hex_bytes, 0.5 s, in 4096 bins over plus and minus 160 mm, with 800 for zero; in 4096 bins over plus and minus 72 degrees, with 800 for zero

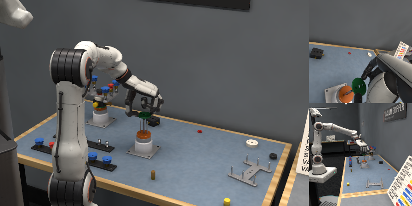R -30 757 1570, 4 100 -2, 95 -3 30, 26, tips 24 34 154, 23 100 156, 9 63 92, -15 60 82, -31 58 74. Camera 917, 1 41 91, 100 -1 0

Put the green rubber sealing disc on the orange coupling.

8087EA85E7F17CB817EB4800800800800800800800800800800800800800800800
